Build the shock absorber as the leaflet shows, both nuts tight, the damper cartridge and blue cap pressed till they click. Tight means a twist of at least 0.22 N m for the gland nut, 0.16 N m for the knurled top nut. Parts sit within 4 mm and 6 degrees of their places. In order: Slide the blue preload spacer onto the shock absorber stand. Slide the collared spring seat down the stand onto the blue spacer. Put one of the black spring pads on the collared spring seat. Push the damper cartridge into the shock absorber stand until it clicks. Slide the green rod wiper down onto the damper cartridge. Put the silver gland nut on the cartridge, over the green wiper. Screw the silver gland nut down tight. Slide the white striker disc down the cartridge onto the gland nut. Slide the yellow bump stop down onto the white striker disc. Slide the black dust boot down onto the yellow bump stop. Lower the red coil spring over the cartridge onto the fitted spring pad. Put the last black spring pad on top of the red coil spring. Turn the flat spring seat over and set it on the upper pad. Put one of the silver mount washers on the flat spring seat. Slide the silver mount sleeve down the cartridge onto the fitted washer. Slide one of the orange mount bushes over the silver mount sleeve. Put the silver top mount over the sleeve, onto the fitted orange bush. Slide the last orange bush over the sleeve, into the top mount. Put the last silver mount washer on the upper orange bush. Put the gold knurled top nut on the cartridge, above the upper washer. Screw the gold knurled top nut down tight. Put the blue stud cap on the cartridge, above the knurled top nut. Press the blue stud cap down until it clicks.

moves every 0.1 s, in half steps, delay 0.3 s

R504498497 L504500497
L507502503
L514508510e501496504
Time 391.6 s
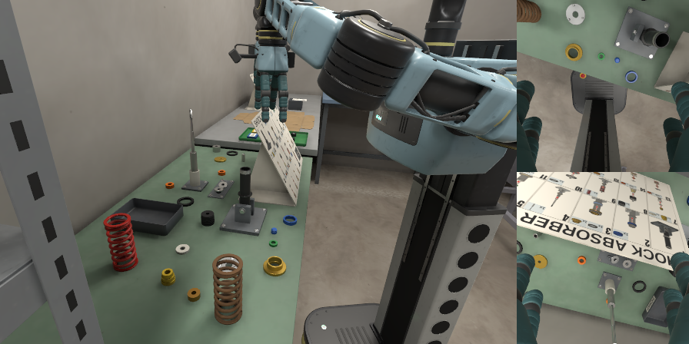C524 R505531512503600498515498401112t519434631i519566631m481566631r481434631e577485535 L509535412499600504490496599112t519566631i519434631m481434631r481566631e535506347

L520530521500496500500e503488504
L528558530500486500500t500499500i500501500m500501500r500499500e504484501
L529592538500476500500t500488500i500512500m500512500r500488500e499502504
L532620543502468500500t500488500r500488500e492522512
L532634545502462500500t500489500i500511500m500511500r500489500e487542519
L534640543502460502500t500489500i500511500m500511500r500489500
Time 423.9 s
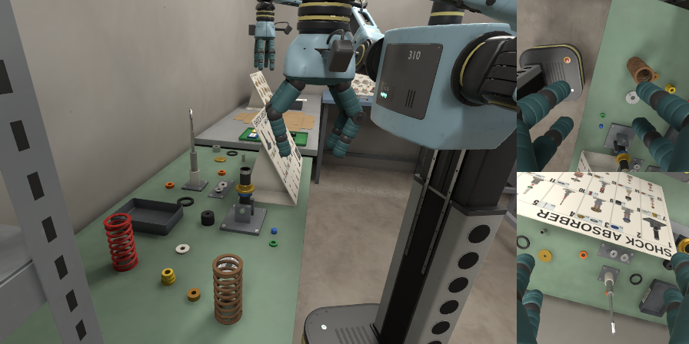C524 R505517512503600498515498401112t519434631i519566631m481566631r481434631e577470535 L520531344496600499400496498055t519536631i519464631m481464631r481536631e577498296

hold
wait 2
B504494503
B510484509
B517472515
B523462519
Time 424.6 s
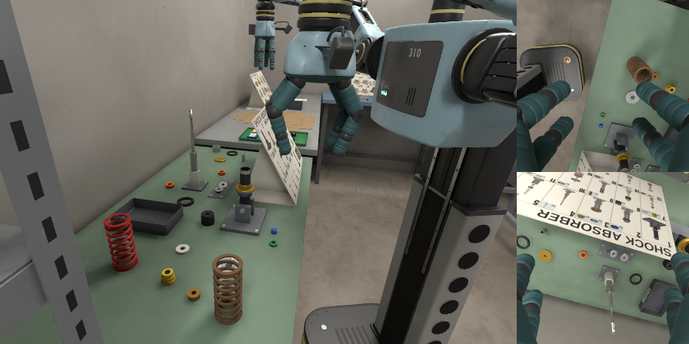C524 R505516512503600499515498401112t519434631i519566631m481566631r481434631e576470535 L520531344495600500400495497055t519536631i519464631m481464631r481536631e576498297

B529455523
B532450526
B534447528
R504496498 B533448527
B531452525
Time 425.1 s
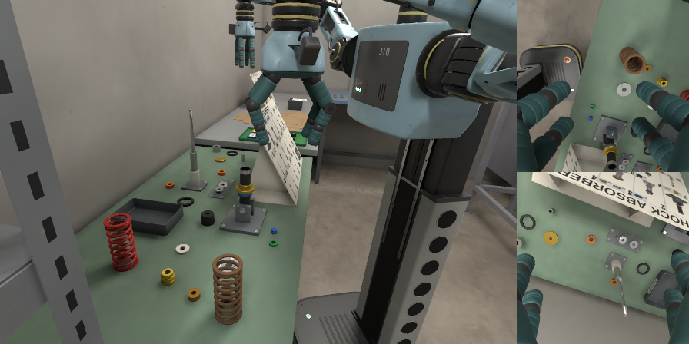C524 R485516522503600498521498402112t519434631i519566631m481566631r481434631e558470547 L511531355496600499400496491055t519536631i519464631m481464631r481536631e571498309

B527457522
B522465519
B516475514
B509486507
hold
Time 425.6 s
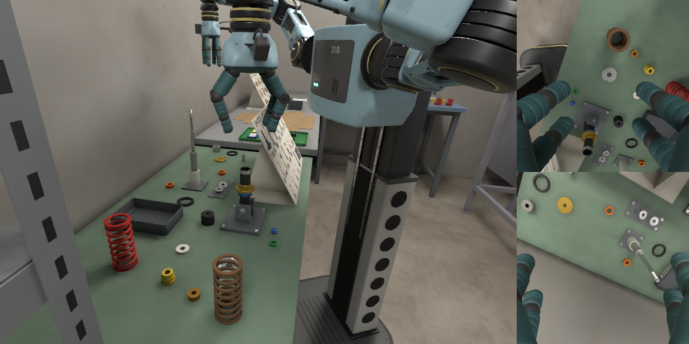C524 R455517533503600499530498405112t519434631i519566631m481566631r481434631e525470565 L497531369496600499402496482055t519536631i519464631m481464631r481536631e562498329

hold
hold
hold
hold
hold
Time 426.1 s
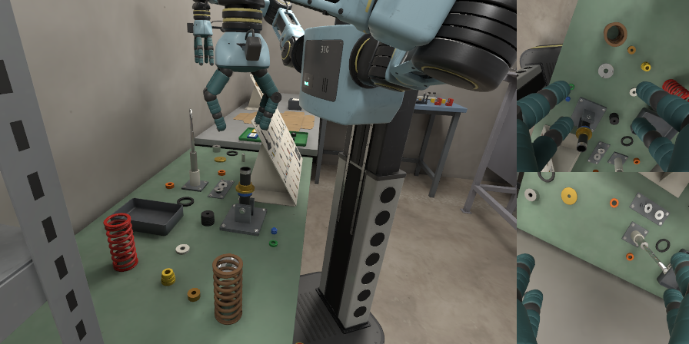C524 R450516533503600499532498405112t519434631i519566631m481566631r481434631e517470569 L495531371496600499402495480055t519536631i519464631m481464631r481536631e559498334

hold
hold
hold
hold
hold
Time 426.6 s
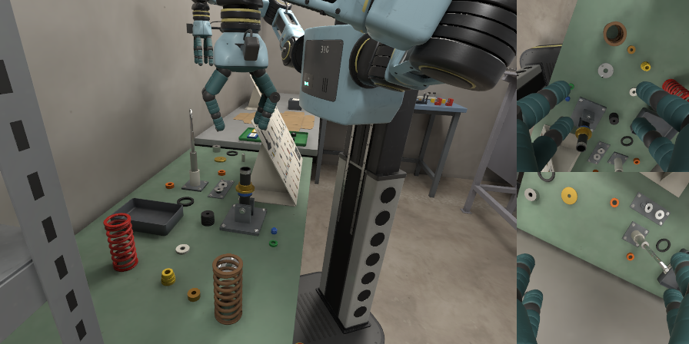C524 R449516534503600499532498405112t519434631i519566631m481566631r481434631e516470569 L495531371496600499402496480055t519536631i519464631m481464631r481536631e559498335

hold
R504500502498500500500
R506502502496500500500
R506508506490498500500
R508516506484498500500
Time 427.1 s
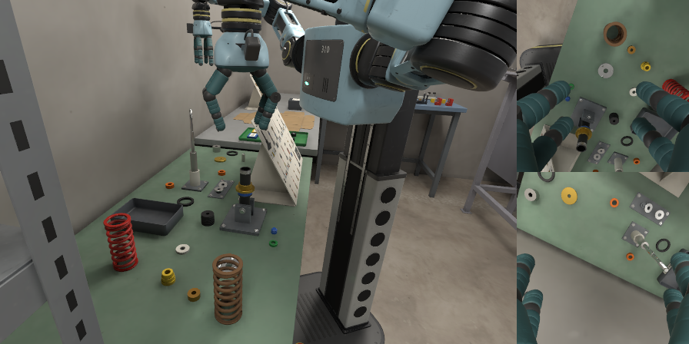C524 R450516534503600499532498405112t519434631i519566631m481566631r481434631e516470569 L495531371496600499402496480055t519536631i519464631m481464631r481536631e559498335

R508524506478496502500
R510532500472492502500
R508538492466488502500
R508544476460482502500e502576532
R506548454456476502500e490590530
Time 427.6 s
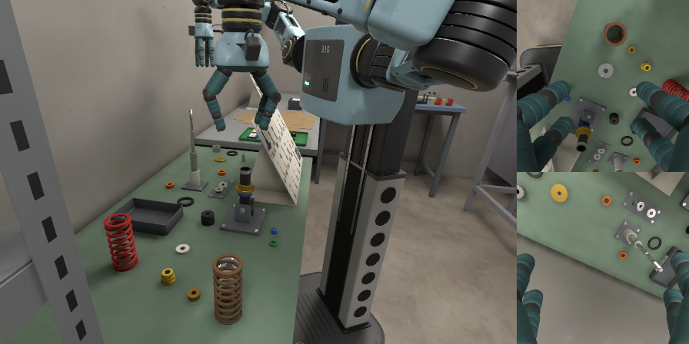C524 R450519535503599490534489406112t519434631i519566631m481566631r481434631e518474572 L495531371496600499402496480055t519536631i519464631m481464631r481536631e559498334

R504548430454468504500e476600524
R502544402452460506500e460602514
R503534376452450508500e440600502
R507522350454442510500
R515508330460434514500e410576470
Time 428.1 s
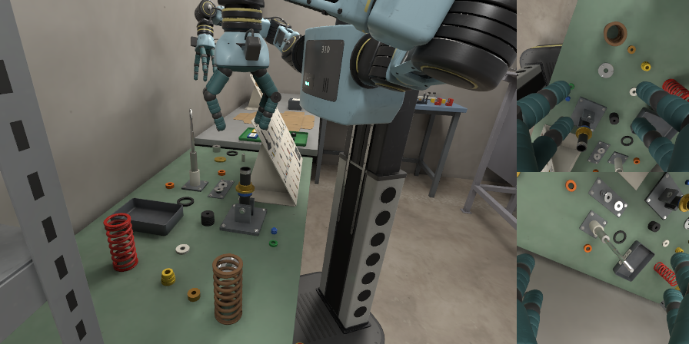C524 R452527527505593463547465419112t519434631i519566631m481566631r481434631e518489578 L495531371496600499402496480055t519536631i519464631m481464631r481536631e559498335

R529494318466428518500e400552456 Le500496502
R543484314472422522500e394526444 Le500496502
R557476318482418526500e394496432 Le502498500
R569474330492418530500e398466422
R577476350502422534500e408436416
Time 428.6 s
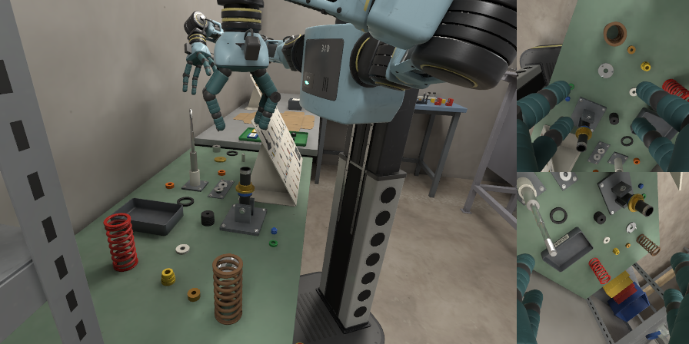C524 R454531497519580443576451457112t519434631i519566631m481566631r481434631e504506575 L495531371496600499402496480055t519536631i519464631m481464631r481536631e559497334

R579484376510426536500e426418418
R574494404518432538500e446398418
R564504432526440538500e466386422
R550510458530448538500e486380426
R534514480534458538500e504380432
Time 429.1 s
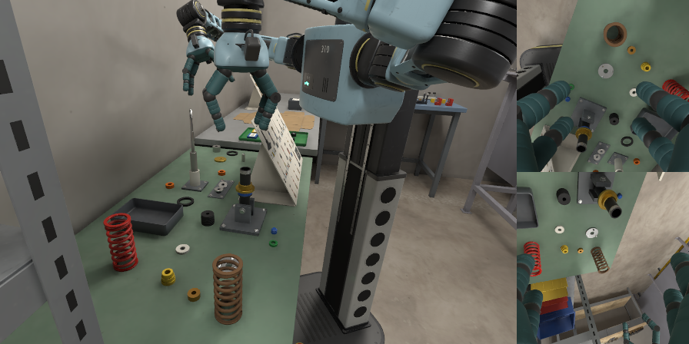C524 R467527468531584456595468507112t519434631i519566631m481566631r481434631e484500561 L495531371496600499402496480055t519536631i519464631m481464631r481536631e559497335

R518514498534466536500e518386440
R504512512534476534500e530396448
R494508522530482530500e536408454
R488504528528488528500e538422462
R486500528524492524500e536436470
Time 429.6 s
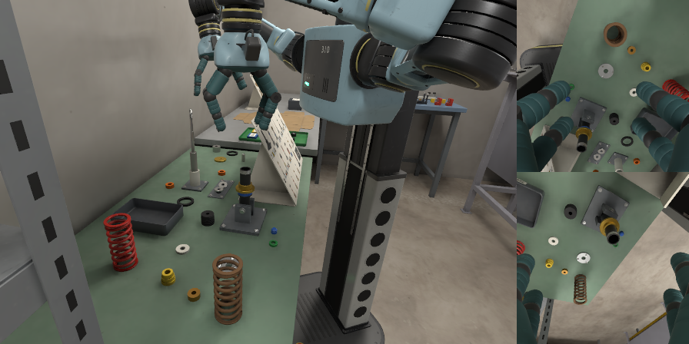C524 R474530462517598486593489535112t519434631i519566631m481566631r481434631e482474544 L495531371496600499402496480055t519536631i519464631m481464631r481536631e559497335

R488498526518494518500e530450476
R492498520512496512500e522466482
R496498512508498508500
R498500508
R500498504502500502500
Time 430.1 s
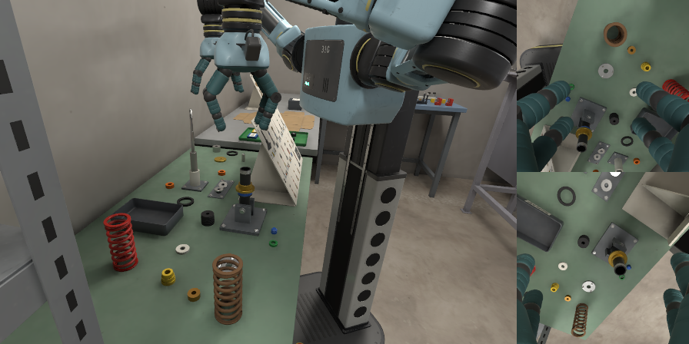C524 R472531467503600500592497539112t519434631i519566631m481566631r481434631e488463540 L495531371496600499402496480055t519536631i519464631m481464631r481536631e559497335

hold
hold
R502500502
hold
hold
R504500504
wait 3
R500500502
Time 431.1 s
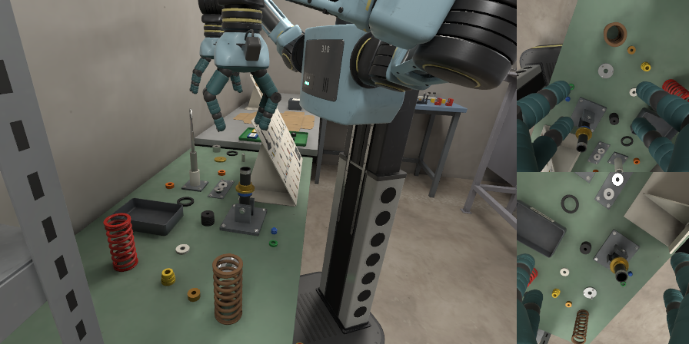C524 R471531468501600503592498540112t519434631i519566631m481566631r481434631e490460539 L495531371496600499402496480055t519536631i519464631m481464631r481536631e559497335

R492502502
R482508502e484516498
R470532502e470530496
R460560500t500506500i500494500m500494500r500506500e460540492
R450590502t500512500i500488500m500488500r500512500e448556490
R448612504t500511500i500489500m500489500r500511500e446564488
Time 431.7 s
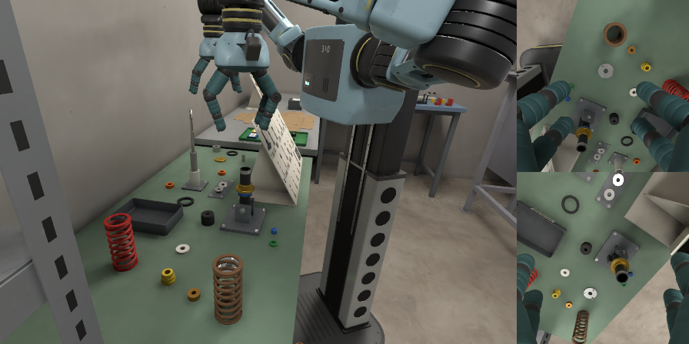C524 R469532468501600503592498540112t519434631i519566631m481566631r481434631e488462539 L495531371496600499402496480055t519536631i519464631m481464631r481536631e559497335

R448622504t500511500i500489500m500489500r500511500e444578490
R448626504t500511500i500489500m500489500r500511500e446582486
R450630504t500511500i500489500m500489500r500511500e450588488
R452634504t500505500i500495500m500495500r500505500e456582482
R456636506t500506500i500490500m500490500r500510500e460586482
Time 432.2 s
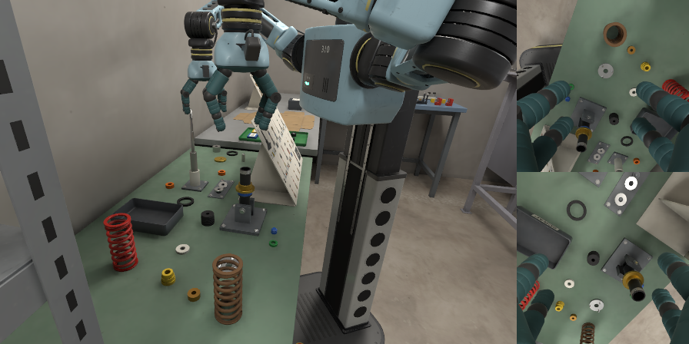C524 R460548468502600503592497540090t519447631i519553632m481553632r481446632e480472537 L495531371496600499402496480055t519536631i519464631m481464631r481536631e559497335

R458636506t500503500i500497500m500497500r500503500e466586482
R460638506t500500499i500500499m500500499r500500499
R462638504t500510498i500486498m500486498r500514498
R468638504t500501500i500500499m500500499r500501500e478586466
R472636504i500501500m500501500r500499500e484592472
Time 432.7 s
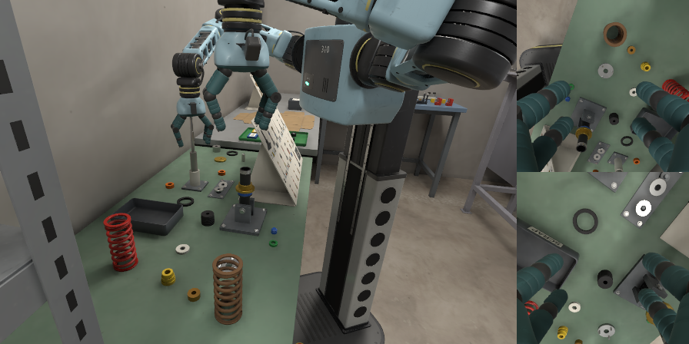C524 R451574468502600504592497540065t519459631i519541632m481541632r481459632e471488533 L495531371496600499402496480055t519536631i519464631m481464631r481536631e559497335

R476630504
R480620504t500498500
R484600502
R490576500
R494548500
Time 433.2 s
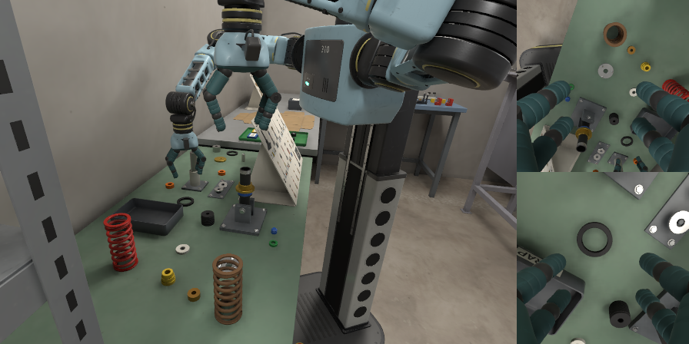C524 R444601469502600504592497540062t519461631i519539631m481539631r481461631e467505527 L495531371496600499402496480055t519536631i519464631m481464631r481536631e559497334

hold
hold
hold
hold
hold
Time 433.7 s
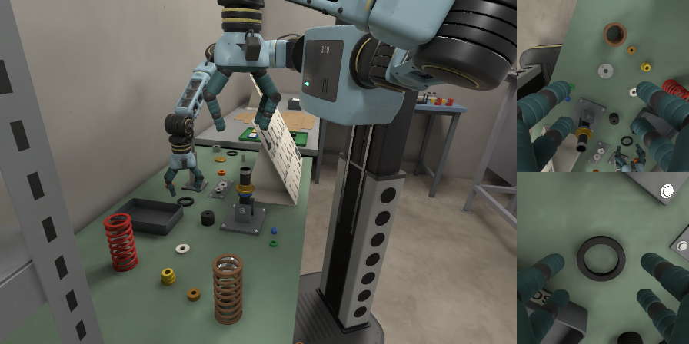C524 R441615469501600503592497540064t519460631i519540631m481540631r481460631e466514523 L495531371496600499402496480055t519536631i519464631m481464631r481536631e559497335

hold
hold
R502498500
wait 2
L502496502
Re500498492 L502490502e496496500
R500500502e500494490 L502482502e496486500
Re502492486 L502472502e496474500
R502502502e502490484 L502464502e498464500
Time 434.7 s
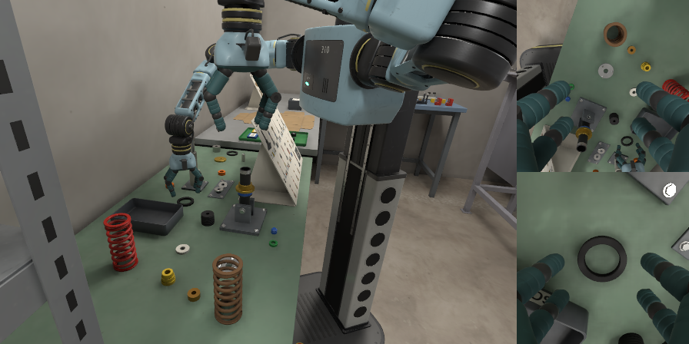C524 R441616469501600503592498540064t519460631i519540631m481540631r481460631e466515523 L495531371496600499402496480055t519536631i519464631m481464631r481536631e559497335

Re502486482 L502454502e498456500
Re504486480 L502450502e498452500
Re506484478 L502448502e498448500
R502498502e506484480 L502450502e498448500
Re506486480 L502452502e498452500
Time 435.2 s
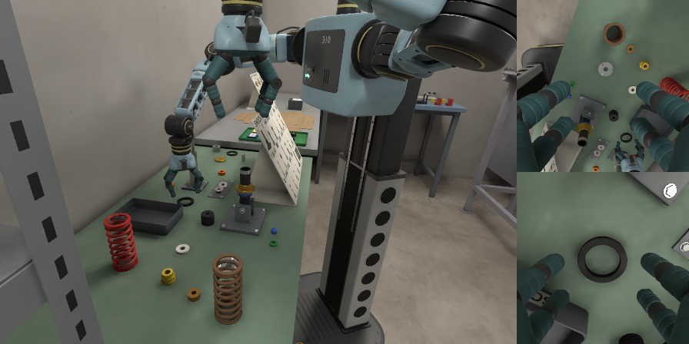C524 R441616469501600503592498540064t519460631i519540631m481540631r481460631e466513520 L495525371496600499402496480055t519536631i519464631m481464631r481536631e559492334

Re506488484 L502458502e498460500
Re506492488 L502468502e498470500
R502496502 L502478502e498480500
hold
hold
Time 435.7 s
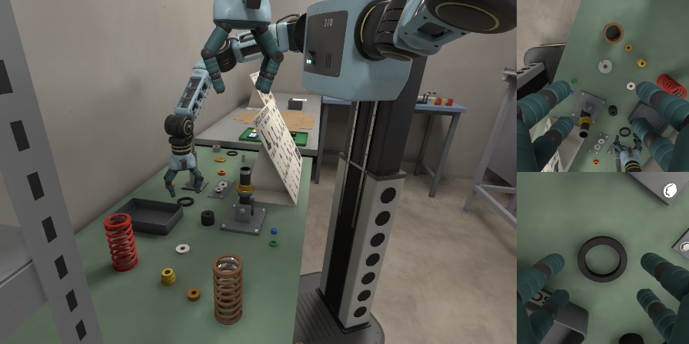C524 R441616469501600503592498540064t519460631i519540631m481540631r481460631e468509517 L495515371496600499402496480055t519536631i519464631m481464631r481536631e559483334

hold
hold
R502514500
R502528500
R500542498
R500548498500500502500
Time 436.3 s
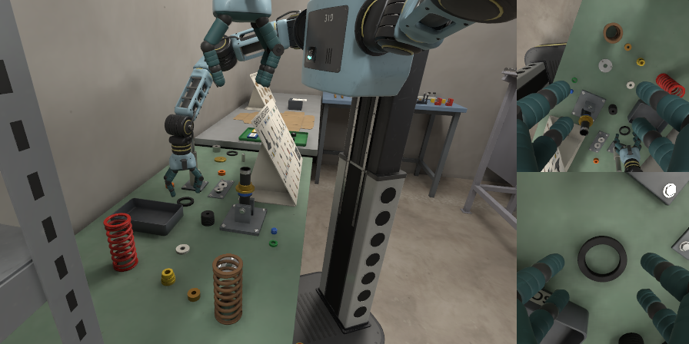C524 R441616469501600503592498540064t519460631i519540631m481540631r481460631e468509516 L495514371496600499402496480055t519536631i519464631m481464631r481536631e559480334

R498544498
R500536500
R502522502
R504512504
hold
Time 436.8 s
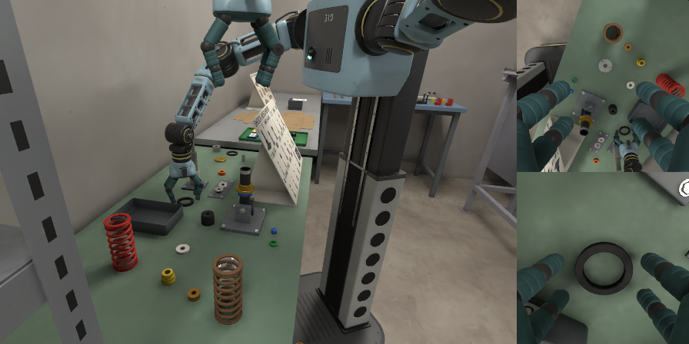C524 R441623468501600503592498540064t519460631i519540631m481540631r481460631e470514512 L495514371496600499402496480055t519536631i519464631m481464631r481536631e559480334

Rt500505500i500495500m500495500r500505500
R502504502i500495500m500495500
Rt500505500i500495500m500495500
Rt500505500i500495500m500495500r500505500
Rt500505500i500495500m500495500r500505500
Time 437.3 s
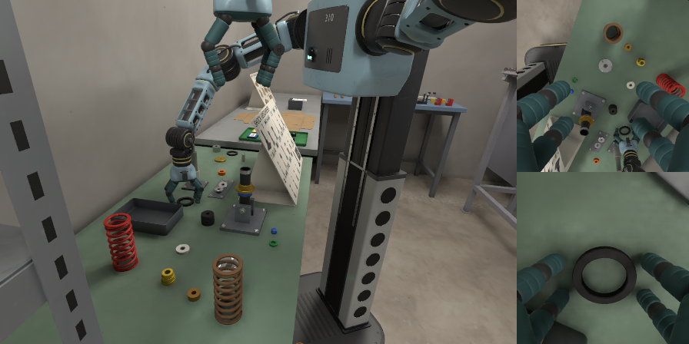C524 R441626468500600503592498540062t519461631i519539631m481539631r481460631e471517511 L495514371496600499402496480055t519536631i519464631m481464631r481536631e559480334

Rt500505500i500495500m500495500r500505500
Rt500505500i500495500m500500501r500505500
Rt500505500i500495500m500501500r500505500
Rt500505500i500495500r500505500
Rt500505500i500495500r500505500
Rt500505500r500505500
Rt500499500i500500501r500505500
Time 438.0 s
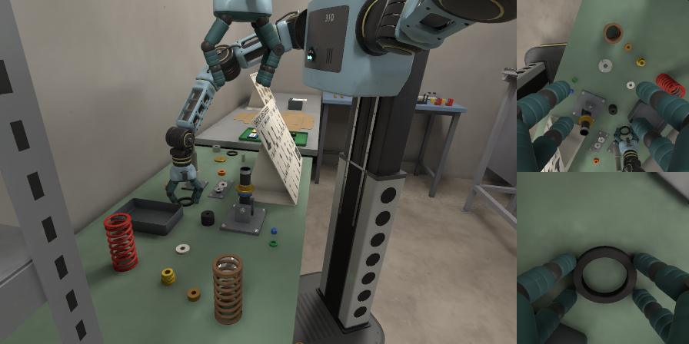C524 R441626468500600503592499540046t519471631i519533631m481536631r481469631e471517511 L495514371496600499402496480055t519536631i519464631m481464631r481536631e559480335

R504502504t500499500r500505500
Rr500505500
R502500504r500505500
R502496504t500505499i500493499m500492500r500507499
R502490504t500515496i500478494m500477496r500521493
R502484504t500523492i500464487m500465489r500532485
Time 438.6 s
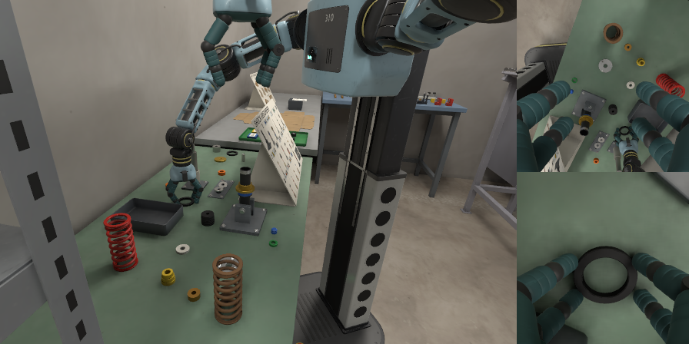C524 R441625468500600503592499540045t519471631i519533631m481536631r481474631e471516511 L495514371496600499402496480055t519536631i519464631m481464631r481536631e559480335

R504480504t500523491i500461484m500466487r500535482
R504480504t500515494i500472489m500476491r500526488
R502478502i500470488m500475490r500527487
R502480500t500516494m500474490r500528486
R504484502t499517493i500468487m500473489r500529485
